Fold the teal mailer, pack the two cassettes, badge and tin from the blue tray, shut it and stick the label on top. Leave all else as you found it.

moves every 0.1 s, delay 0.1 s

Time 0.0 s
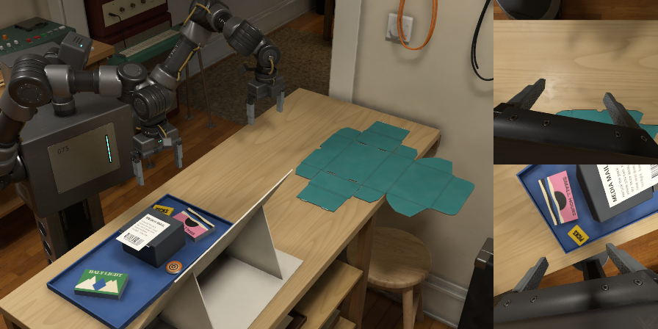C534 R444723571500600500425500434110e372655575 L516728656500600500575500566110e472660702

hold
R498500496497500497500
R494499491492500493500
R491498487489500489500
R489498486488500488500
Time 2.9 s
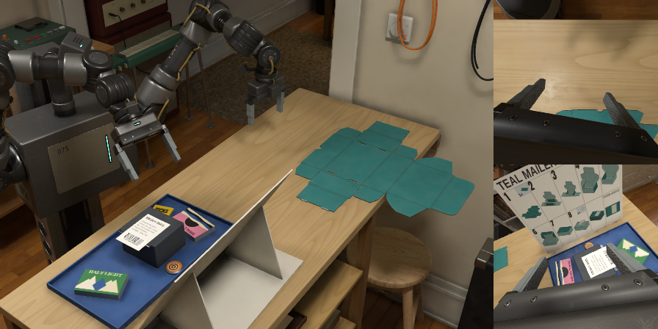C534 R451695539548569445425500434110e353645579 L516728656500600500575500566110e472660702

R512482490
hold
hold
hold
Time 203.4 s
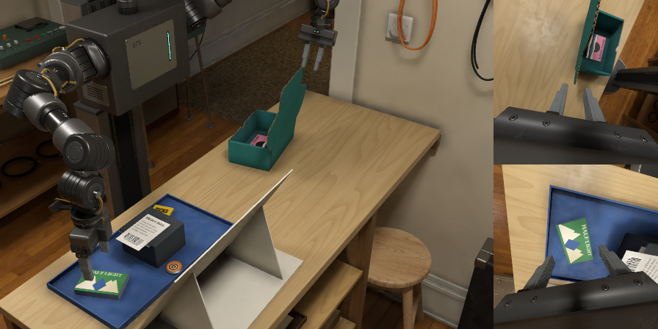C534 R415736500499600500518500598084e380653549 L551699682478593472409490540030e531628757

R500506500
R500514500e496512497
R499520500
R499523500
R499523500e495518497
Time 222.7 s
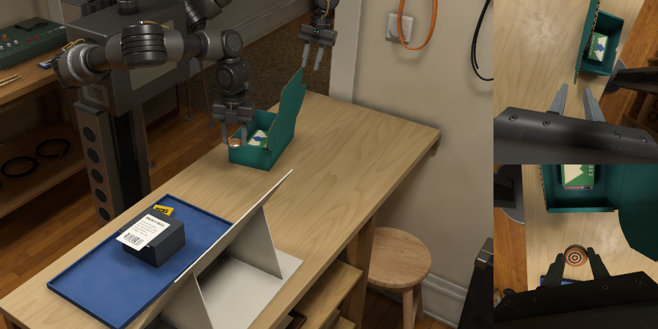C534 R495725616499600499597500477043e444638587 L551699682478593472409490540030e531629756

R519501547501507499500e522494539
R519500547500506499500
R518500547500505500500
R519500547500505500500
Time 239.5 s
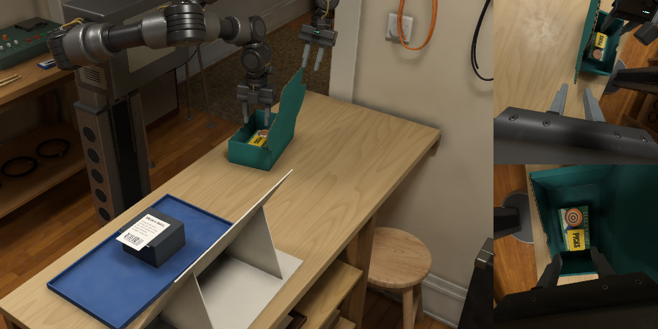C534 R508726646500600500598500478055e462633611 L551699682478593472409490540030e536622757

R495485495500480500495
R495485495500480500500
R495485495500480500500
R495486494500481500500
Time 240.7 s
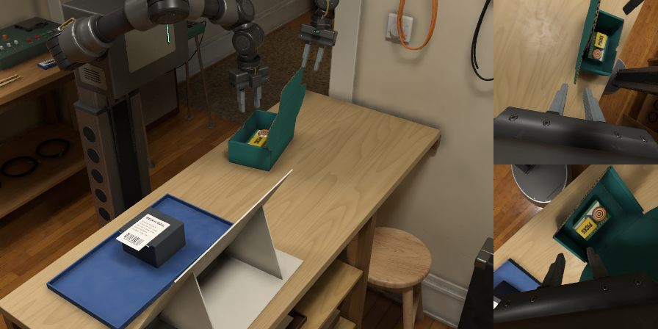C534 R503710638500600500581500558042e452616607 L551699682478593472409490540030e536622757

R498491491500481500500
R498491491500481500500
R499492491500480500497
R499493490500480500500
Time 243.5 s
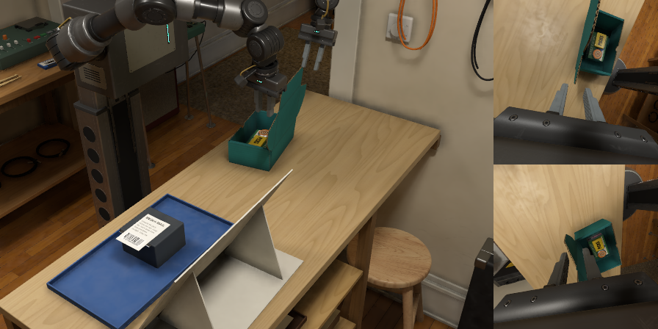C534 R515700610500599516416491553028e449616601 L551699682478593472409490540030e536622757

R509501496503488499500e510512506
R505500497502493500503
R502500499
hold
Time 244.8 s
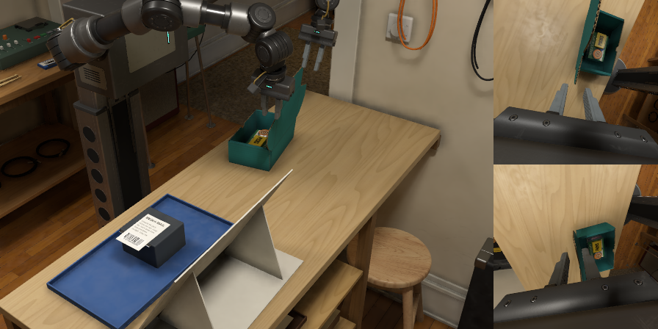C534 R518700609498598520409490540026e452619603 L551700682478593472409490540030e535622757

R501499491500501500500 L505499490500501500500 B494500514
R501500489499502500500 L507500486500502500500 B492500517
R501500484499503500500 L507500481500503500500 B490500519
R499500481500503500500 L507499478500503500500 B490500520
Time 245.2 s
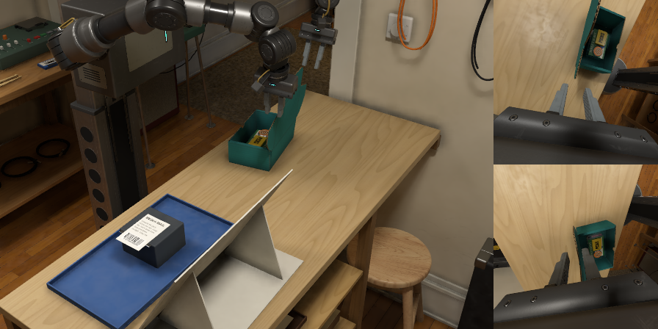C534 R521700612498598519408491537026e454620607 L551699686478593472408489538030e530622758

R498499478500504500500 L507499475500503499500 B490500521
R497500476500504500500 L508500473500504499500 B489500522
R497500476500504500500 L508501472500504500500 B489500522
R496500477500504500500 L507500472500504500500 B490500520
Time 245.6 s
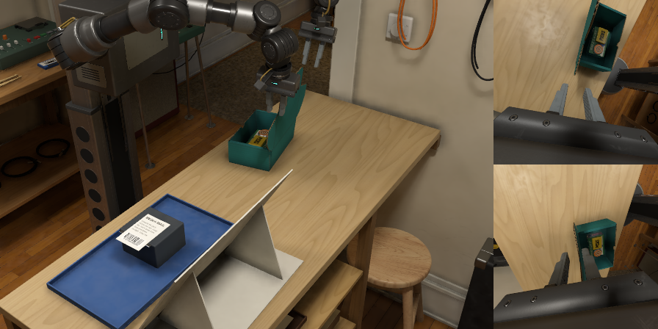C534 R522700613497598519407490536026e455621609 L552699688479594472407490536030e523622756

R496499476500504500500 L506500472500504500500 B491500519
R495500477500504500500 L506500472500504500500 B492500517
R495500479500504500500 L505500474500504500500 B493500514
R494500481500504500500 L503500478500504499500 B495500510
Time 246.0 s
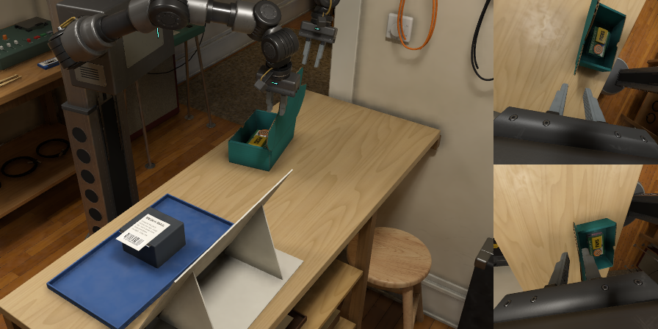C534 R522700613498598519408490537026e455621609 L552699687478594472408489537030e517623750

R494500484500503500500 L501500482500503499500 B496500507
R494500487500502500500 L500500485500502500500 B498500504
R494500491500502500500 L500500489500502500500
R495500493 L500500492
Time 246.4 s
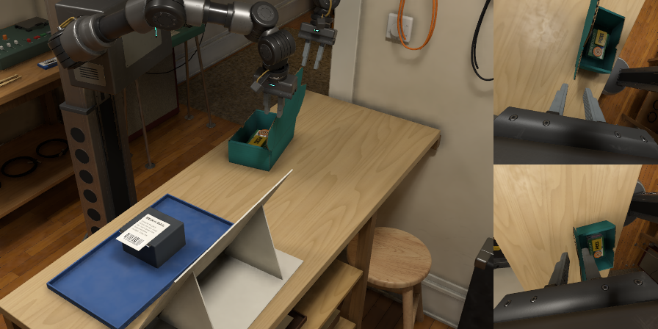C534 R519700610498598519408491539026e453620606 L551699684478594473408490539030e514624746

R496500495 L499500493500501500500
hold
hold
R500500500 L500500500
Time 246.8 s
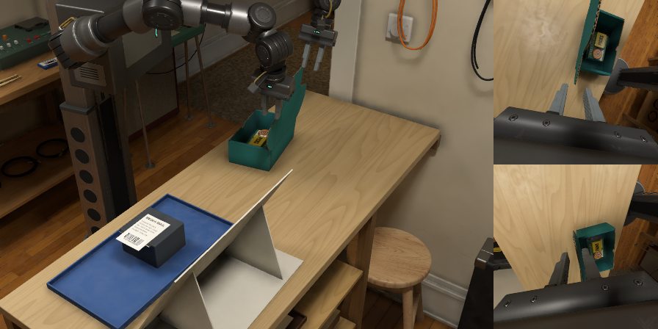C534 R518700609498598520409491539026e452619605 L551699682478594473409490540030e514624744

L501500501
hold
hold
hold
R500500500500500500503 L499500500500500500503
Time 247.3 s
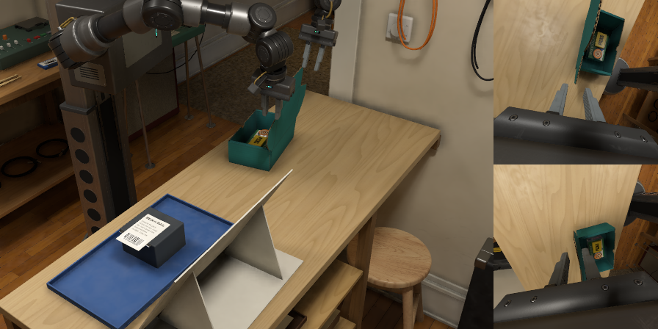C534 R518700608498598520409490539026e452620605 L551699682478594473409490540030e514624744

R500505501 L498503498502500499500
R499510501500500500497 L497507495505501498495
R499515502e504512495 L496510492507501497500
R499518503501501501492 L495512491508501497489
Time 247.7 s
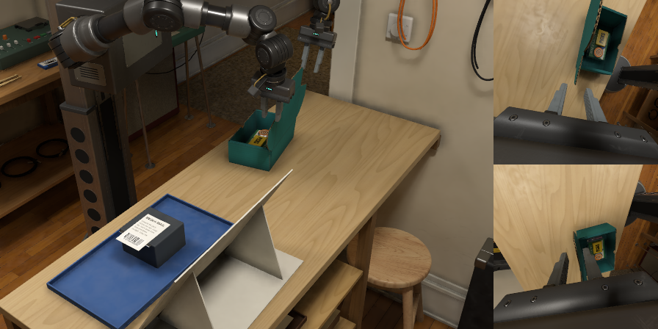C534 R518703609498598519409490539029e453622604 L550702680480595478409490540025e513625739

R500519503e507518495 L494515491508501497500
R501517504 L495516493506501497500
R500514504e504514495 L496516495504500498500
R499512504 L496515496502500499500
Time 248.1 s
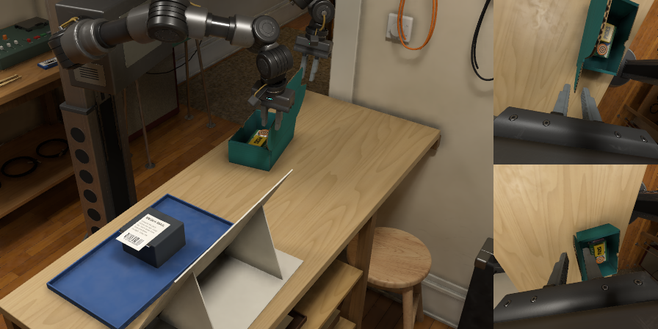C534 R518711610497598520409489540021e455628602 L548708677484598487409490540022e512626732

R499510502 L497513497501500499500
R499508501 L498511498500500499503
R500505501 L498508499500500500500
L498506500
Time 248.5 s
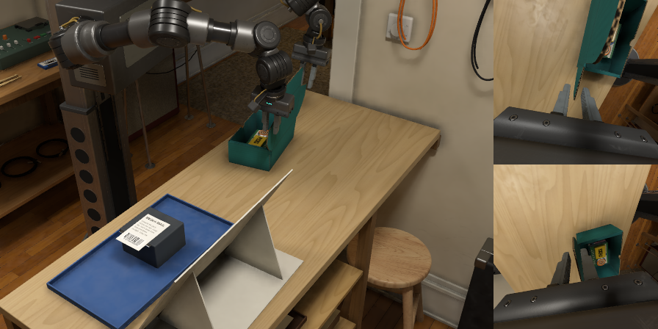C534 R518714611497598520409489540021e455631601 L547713676484598488409490540023e513629732

L499503500500500500497
hold
hold
hold
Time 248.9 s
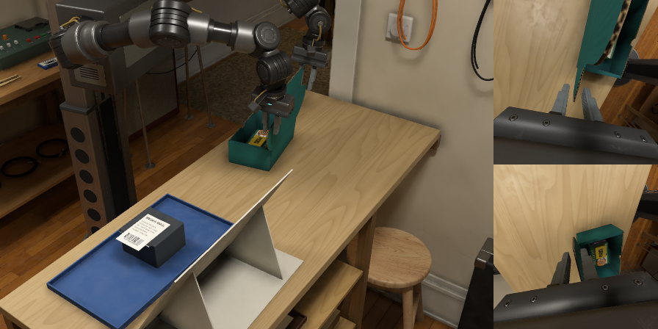C534 R518714611497598520409489540021e456631601 L547714676484598488409490540020e513629732

hold
hold
R499499500500500500489 L501500501500500500489
R499499500500500500487 L501500502500500500487
hold
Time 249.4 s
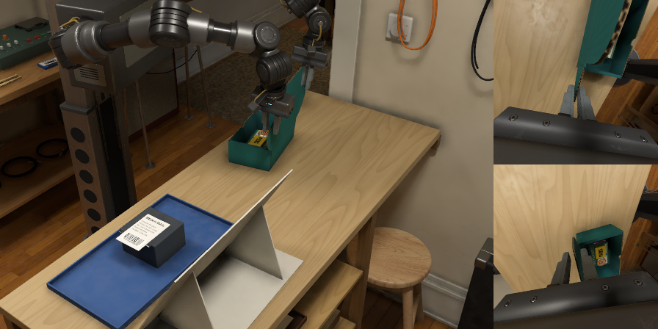C534 R518714611498598520409489540021e455631601 L547714677484598488409490540004e513629732

R500500500 L500500501
hold
hold
R498500501499504500500 L498500501501496500500
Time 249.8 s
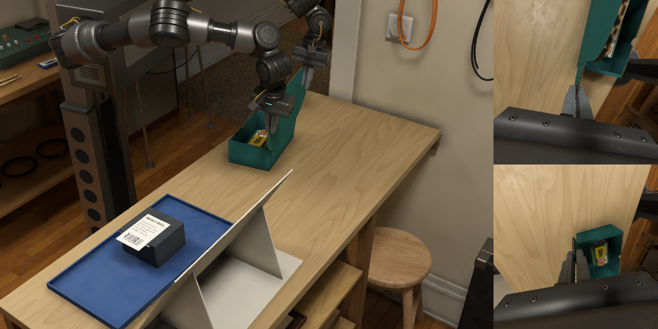C534 R518714611497598520409489540005e455631601 L547714677484598488409490540004e513629732

R496500502499508499500 L496499501501492499500
R494499502498511499500 L494499502501488499500
R493498503498514499500 L493498502500486498500
R494498504498516500500 L493498502500485498500
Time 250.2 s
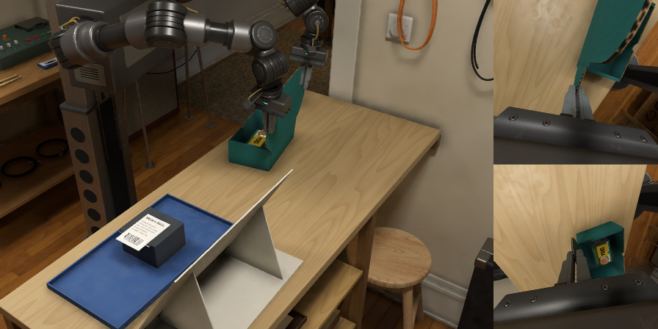C534 R516714612501598518416491553006e452630597 L545714677488598487404491526005e514629736

R494499505499517500500 L493499502501484499500
R493500505499517500500 L492499501501483499500e504503512
R493500505499517499497 L492499500501483499500
R494500506498517499500 L492499499500482498500
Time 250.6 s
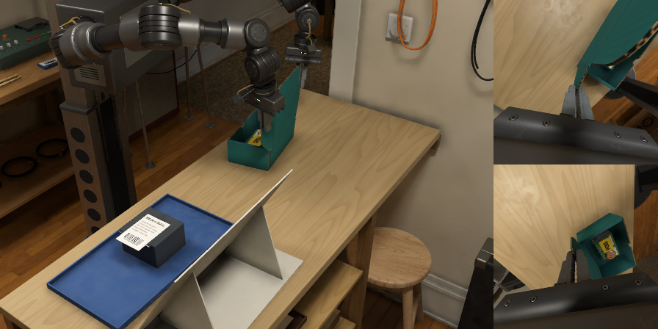C534 R514714614506599515431493572006e449630592 L542713678493599486400493503005e516629742

R494499507499517499500 L492500499500483499500
R495499507499517499505 L492500499500483499500
R495499506499517499505 L492500498500482499500
R496500506499517500500 L492500497501482499500
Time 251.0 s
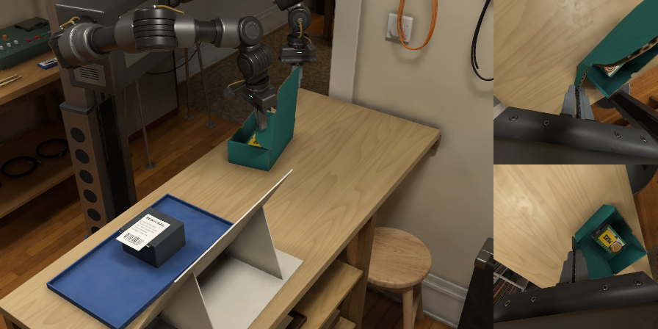C534 R512713616510599511450496587008e447630589 L539713678499599485403495478005e517630745

R496500507499517500500 L493500498501483499500
R497500507499515499500 L494500498500485499500
R498501507500512499500 L495500498500488499500
R499501504500507500500 L497500498500492499500
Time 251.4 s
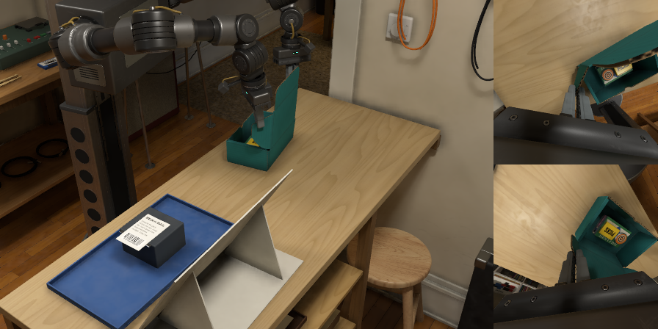C534 R511713619513599507470497595005e447631588 L537713677503599486409497458005e517630745

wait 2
L500500500
hold
R500500502500502501500 L499500499500499501500
R499499504501507502500 L496500498501498503500
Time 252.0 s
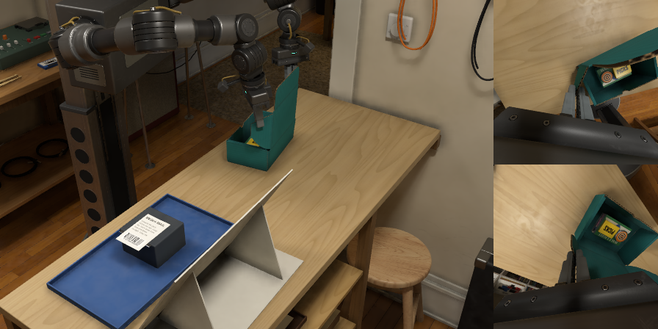C534 R511714619512599506472497596005e448631589 L536713677504599486411497455005e517630745

R498499506501511503500 L494499497502494503500
R498500507500514502500 L493499496502488501500
R499500507499516501500 L493499495501484500500
R499500506499517500500e503495507 L493500495501483500500
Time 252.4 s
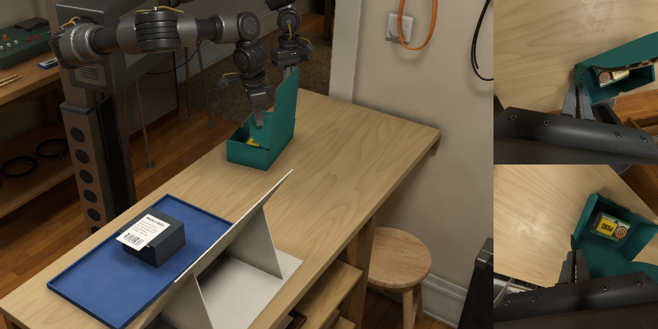C534 R510713621510599505488496599005e449631591 L534713676503599489416496445004e516630742

R499500507499518500500 L494500495501483500500
R499499506499518501500 L494499494501483499500e497497491
R500499505499518501500 L495499494501483499500e495493489
R501499505499517500500e504497509 L496500494501483499500
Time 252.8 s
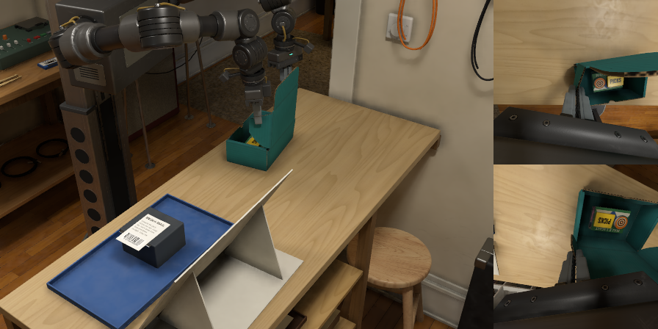C534 R510713623510599501513498599005e451630594 L532713674506599491432498427004e515629738

R501500506499516500500e503492512 L496500494501483500500e495497489
R501499506499515500500 L496500495501484500500
R502499506499515501500 L497500496501485500500e494493489
R502500505499515501500 L497500495501485500500
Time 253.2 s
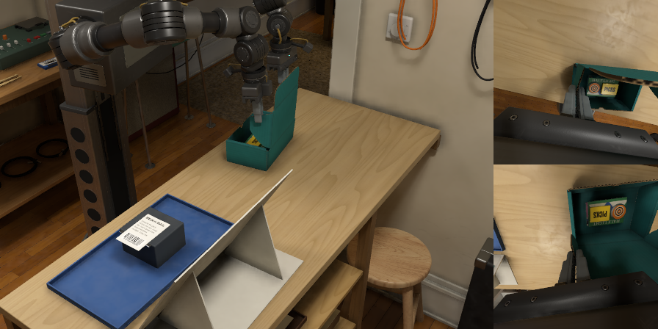C534 R510713625510599497535499594004e453628598 L530713672508599494451499413004e513628733

R501500505499514500500e505498510 L498500495501486499500
R501500504499513500500e503493512 L498500495501487499500
R501499503499510500500 L498500496500490500500
R501499502 L499500498500495500500
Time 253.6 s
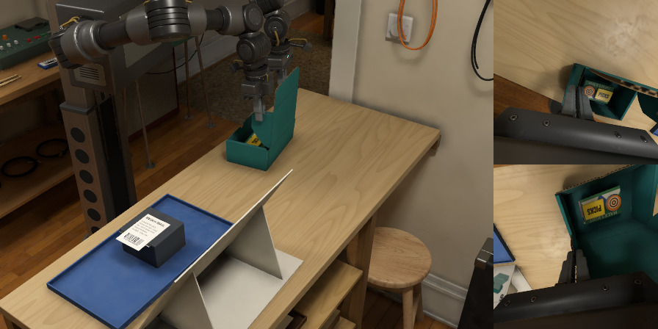C534 R511713627508600494552501585004e454627602 L530713670510599498469501405004e511628730

hold
hold
hold
R500499500500500500495 L499500500500500500495
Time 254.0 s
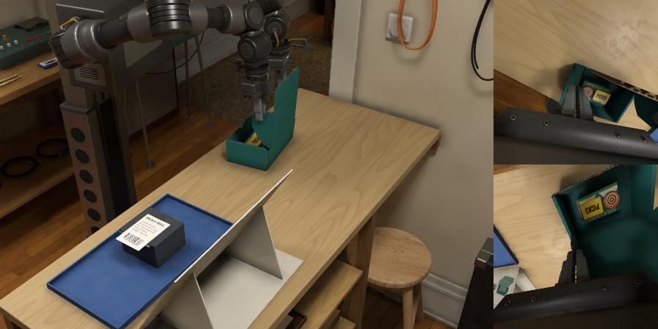C534 R511713627508599493554501584004e455627603 L529713670510599498471501404004e511628729

hold
hold
R499500500
R499500500
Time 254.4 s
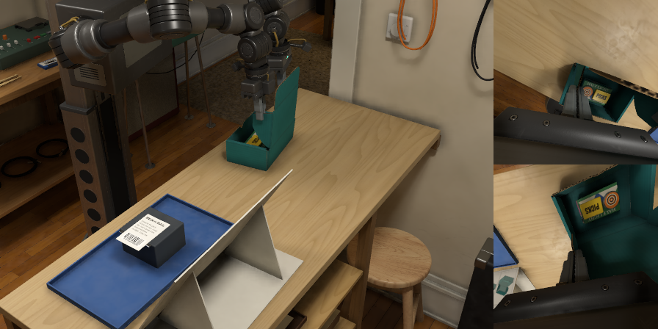C534 R512713627508599493554501584002e455627603 L529713669510599498471501404002e511628729

hold
R499500501500500499500 L500500502499500499500
R497501501499501497500 L498501502498500497500
R495502502497501494500 L495502503497499494500
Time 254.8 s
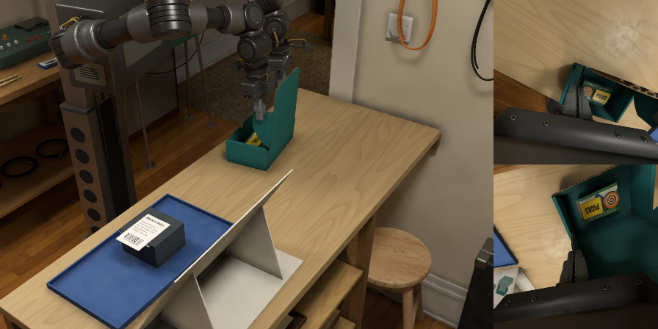C534 R511713627509599493554501584002e454627602 L529713670511599497470501405002e512628731

R493502503497500492500 L493503503497499492500
R492503504496500491500 L492504504496499491500
R491504504496500490500e495495495 L492505504496500490500e501496508
R491505504496501490500 L492506504496500489500
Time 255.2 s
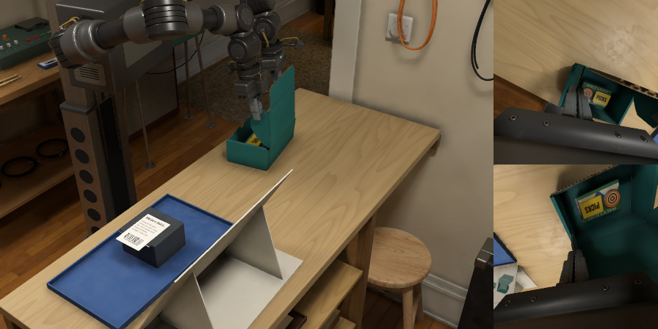C534 R509714629521597488554499584002e452625599 L527715671523597492471499404002e513627734

R491505503496501489500 L492506504495500489500
R491506503495500489500 L492506504495499489500
R492506503495500489500 L492506503495499489500
R492506503495500489500 L493507503496499489500
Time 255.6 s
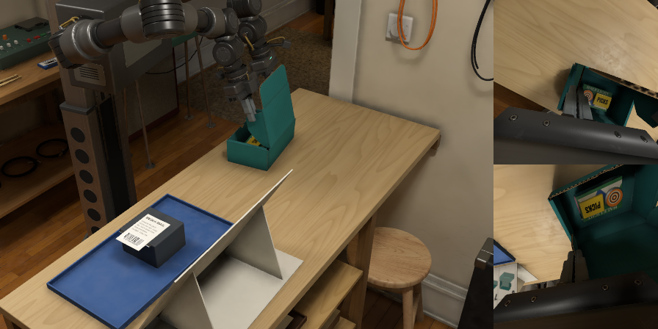C534 R505717630535592481554497584002e452625599 L523717673537592485470496405002e513627735

R492507502495500489500 L493507502496500489500
R492507502496500489500 L493508503496500489500
R493507503496501490500 L493508503496500490500e494500483
R494507503496501490500 L494508503496499490500e490496478
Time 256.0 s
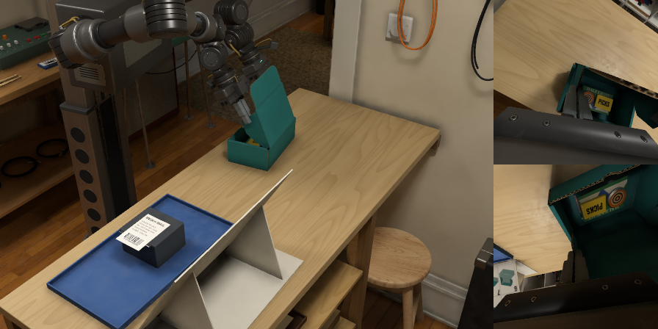C534 R502719632549584475553494585002e455626603 L521720674551583479469494405002e511628730

R494507502496501491500e510500524 L496508503496499491500e488496475
R495507502496500492500e509497527 L496507502497500491500
R496506502497500493500e508497528 L497506502498500492500e487499475
R497504502498500495500 L498505502498499495500
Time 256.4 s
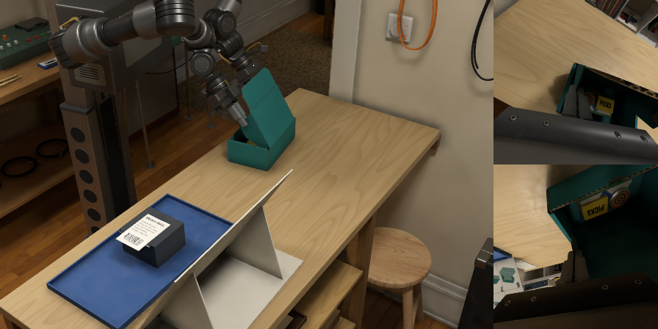C534 R501722633559575470552493585002e459626613 L519723675561575474468493405002e506627720

R498502501 L499502501
hold
hold
L500500500500500500500
